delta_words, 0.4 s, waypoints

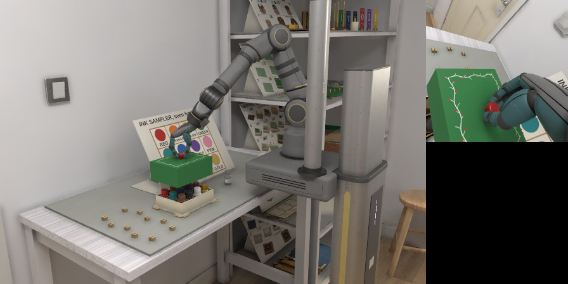R -115 375 1295, 0 100 1, -99 0 16, 14, tips 13 25 104, 17 52 105, 3 52 105. Base. Camera 559, -1 25 97, 100 2 0

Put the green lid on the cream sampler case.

R right 7 down 43 near 11 tipaway 0 close 14t502519493i499488496m501492496 B500500500
